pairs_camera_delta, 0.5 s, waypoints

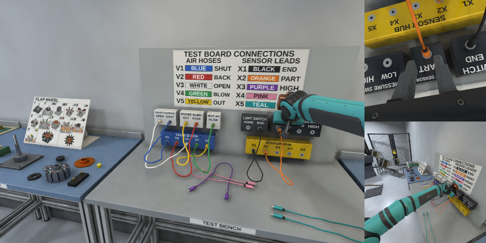R 449 24 973, 20 37 91, -97 -7 24, 27. Base. Camera 563, -1 -95 -33

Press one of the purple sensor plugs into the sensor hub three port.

position x=-25 y=-9 z=-22 rotation rx=-1.0 ry=-8.8 rz=-3.2 | base forward=+0 left=+0 turn_left=+0.0
